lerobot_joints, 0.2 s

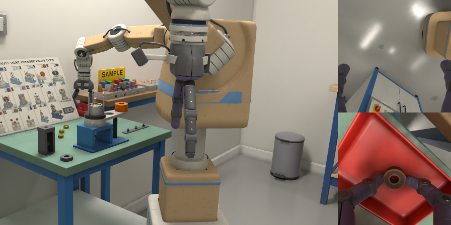R joints 90 48 -133 32 -61 34 -90, 404 -626 19, 3 -2 -100, -100 9 -3, 27, tips 0 -22 146, 0 21 146. L joints 134 22 70 99 84 39 -130, 146 616 285, 0 0 -100, 0 -100 0, 126, tips 0 75 146, 0 -74 147. Torso joints 518. Base. Camera 257 1225 473, -14 -96 -24, -99 13 5
{"right_j1.pos": 90.3, "right_j2.pos": 48.3, "right_j3.pos": -132.8, "right_j4.pos": 32.3, "right_j5.pos": -60.7, "right_j6.pos": 34.0, "right_j7.pos": -90.4, "right_grip.pos": 21, "right_thumb_x.pos": 0.0, "right_thumb_y.pos": -22.2, "right_thumb_z.pos": 146.3, "right_index_x.pos": 0.0, "right_index_y.pos": 21.0, "right_index_z.pos": 145.7, "left_j1.pos": 134.0, "left_j2.pos": 21.8, "left_j3.pos": 70.3, "left_j4.pos": 98.8, "left_j5.pos": 83.6, "left_j6.pos": 38.9, "left_j7.pos": -129.9, "left_grip.pos": 100, "left_thumb_x.pos": 0.0, "left_thumb_y.pos": 74.6, "left_thumb_z.pos": 146.0, "left_index_x.pos": 0.0, "left_index_y.pos": -74.1, "left_index_z.pos": 146.5, "t1.pos": 518.4, "forward.pos": 0.0, "left.pos": 0.0, "turn_left.pos": 0.0}

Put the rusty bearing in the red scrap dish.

{"right_j1.pos": 89.9, "right_j2.pos": 48.3, "right_j3.pos": -132.5, "right_j4.pos": 32.3, "right_j5.pos": -60.2, "right_j6.pos": 33.8, "right_j7.pos": -90.2, "right_grip.pos": 9, "right_thumb_x.pos": 0.0, "right_thumb_y.pos": -17.6, "right_thumb_z.pos": 145.2, "right_index_x.pos": 0.0, "right_index_y.pos": 15.5, "right_index_z.pos": 145.1, "left_j1.pos": 134.0, "left_j2.pos": 21.7, "left_j3.pos": 70.2, "left_j4.pos": 98.8, "left_j5.pos": 83.6, "left_j6.pos": 38.9, "left_j7.pos": -129.8, "left_grip.pos": 100, "left_thumb_x.pos": 0.0, "left_thumb_y.pos": 74.6, "left_thumb_z.pos": 146.0, "left_index_x.pos": 0.0, "left_index_y.pos": -74.1, "left_index_z.pos": 146.5, "t1.pos": 518.2, "forward.pos": -0.1, "left.pos": -0.1, "turn_left.pos": 0.0}
